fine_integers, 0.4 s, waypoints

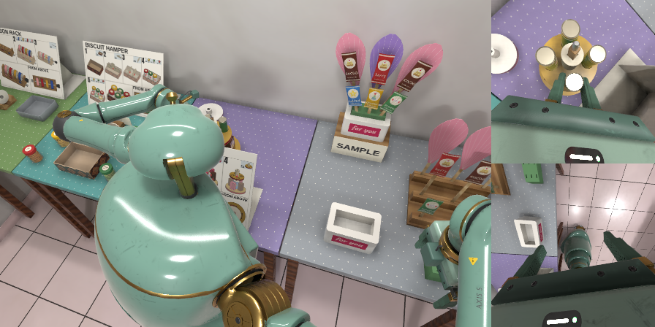R 411 -371 378, 0 0 -100, -58 -82 0, 110. L 297 459 165, 46 -18 -87, -36 -93 0, 30. Base. Camera 16 -371 1049, 29 53 -79, 83 -55 -6
41144,-37063,37806,29918,-9466,-38,11000,29749,45891,16526,28933,-5404,7740,2953,0,0,0

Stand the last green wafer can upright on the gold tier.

41161,-37050,37803,29919,-9467,-42,11000,29775,45920,15922,28931,-5405,7730,2042,7,-14,-2
